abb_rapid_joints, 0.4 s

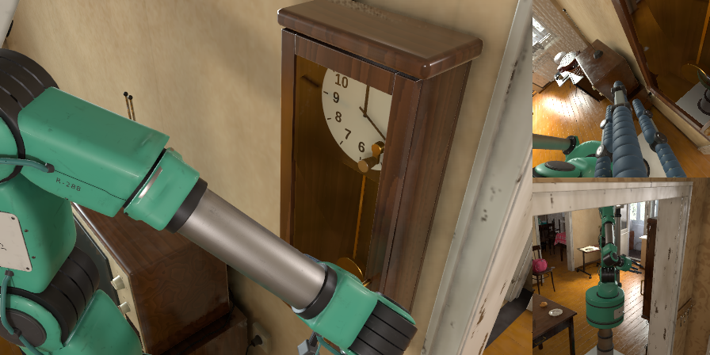R joints 48 -19 15 132 49 96 -150, 345 -16 1432, 24 86 -45, 97 -16 19, 40. Torso joints 255. Camera -80 -500 2089, 51 64 -58, 78 -63 -1
MoveAbsJ [47.9,-19.1,14.9,131.9,49.1,95.9,-150.4], vmax, fine, tool0;
g_MoveTo 39.8;
Set_torso [255.0];

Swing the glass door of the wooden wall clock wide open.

MoveAbsJ [58.9,-12.2,19.0,131.3,52.6,94.2,-149.7], vmax, fine, tool0;
Set_torso [257.2];
